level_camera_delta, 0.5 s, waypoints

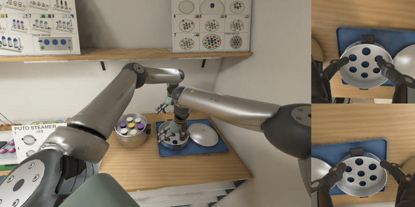R 118 516 368, 0 100 0, -100 0 -5, 68, tips 0 -44 145, 23 102 129, 0 42 147, -23 102 129. L 108 516 607, 0 100 0, 100 0 5, 56, tips 0 38 145, 23 -101 131, 0 -36 146, -23 -102 129. Base. Head 36 35. Camera 684, 0 58 81, 100 0 0

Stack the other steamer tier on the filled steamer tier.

R498499499500500500501t500500500i500500501m500500500r500500501 L498499499500500500501t500500500i500498499m500500500r500500500 B531474519 E499500
